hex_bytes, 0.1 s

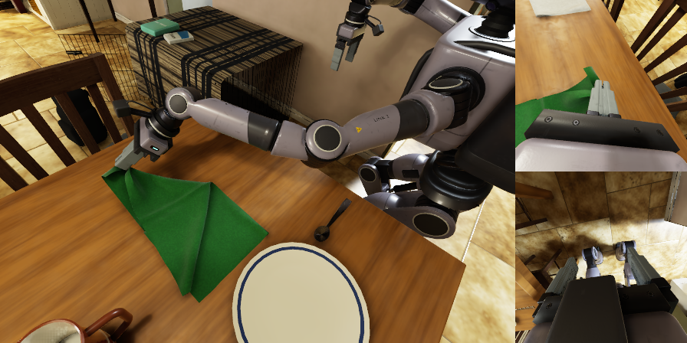R 327 389 885, 0 100 0, 68 0 73, 94. L -282 429 392, -73 65 -22, -30 0 95, 2. Camera 1278, 4 75 66, 100 -6 0

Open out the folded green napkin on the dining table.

80080180080080080000079F8478847E3822817FFF
